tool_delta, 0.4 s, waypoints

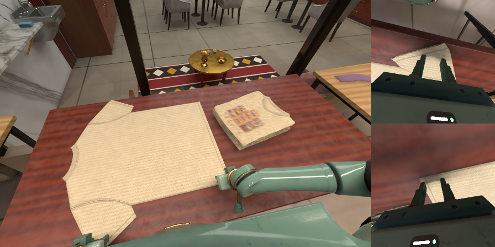R 161 648 216, -7 94 33, -98 0 -21, 36. L -289 648 11, -8 94 33, -98 0 -21, 36. Base. Head -10 52. Camera 676, 0 79 62, 100 0 0

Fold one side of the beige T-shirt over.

R500502511 L504500510 B500500500 E501500
